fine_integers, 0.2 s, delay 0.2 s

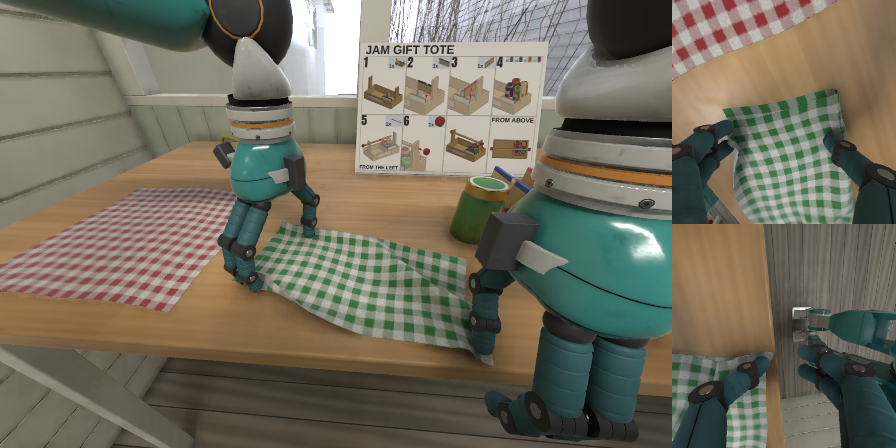R 288 -116 21, -13 0 -99, -99 0 13, 30, tips 0 -24 146, 12 23 147, -12 23 147. L 419 98 16, 0 0 -100, 88 -47 0, 97, tips 0 52 145, 12 -62 145, -12 -62 144. Base. Head 5 35. Camera 195 8 219, 82 7 -57, 9 -100 0
28829,-11637,2085,21509,-21563,-1377,3010,0,-2447,14587,1152,2267,14675,-1151,2278,14669,41937,9778,1629,-26888,-16230,-9,9659,0,5211,14546,1152,-6164,14470,-1151,-6151,14415,0,0,0,889,6123

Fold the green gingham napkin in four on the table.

28828,-11659,1879,21482,-21531,-1429,3289,0,-2664,14637,1152,2303,14684,-1152,2315,14678,41814,9800,3311,-26879,-16216,12,7002,0,3625,14477,1152,-4598,14691,-1151,-4473,14718,4,-2,0,891,6122
